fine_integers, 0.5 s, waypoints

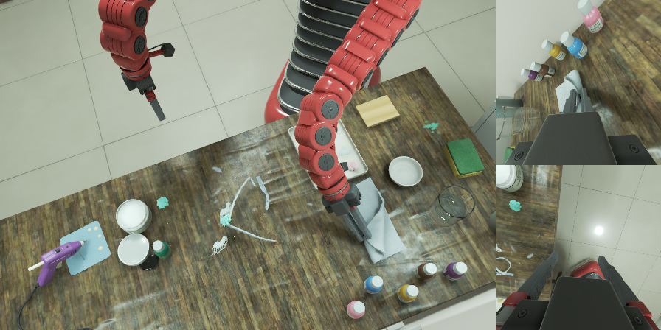R 692 -276 147, 0 0 -100, -64 -77 0, 80. L 778 329 33, 31 67 -67, 41 -73 -54, 8. Camera 1111 253 1021, -36 -24 -90, -42 91 -7
69204,-27612,14656,-29487,10733,42,8000,77756,32883,3262,-23504,-3741,-5915,807

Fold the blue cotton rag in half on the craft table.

69187,-27618,14625,-29482,10736,43,8000,77591,33244,3862,-23820,-4149,-5915,307
